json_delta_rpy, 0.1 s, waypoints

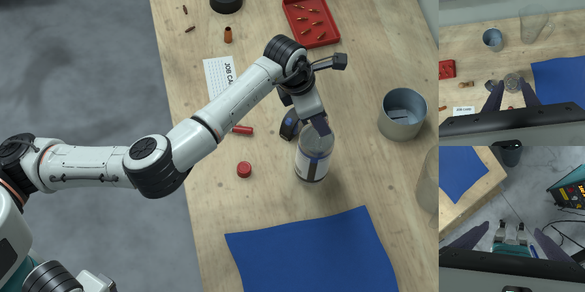R 370 42 1232, 0 0 -100, 0 -100 0, 128. L 441 673 1131, 23 26 -94, 74 -67 0, 44. Camera 734 -86 2396, -29 41 -87, 83 56 -2

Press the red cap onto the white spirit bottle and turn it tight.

{"right": {"position": {"x": 0.0, "y": -0.1, "z": 0.0}}, "left": {"position": {"x": -0.1, "y": 0.1, "z": 0.0}, "rotation": {"roll": 0.0, "pitch": 0.1, "yaw": -0.5}, "grip": 0.30}}
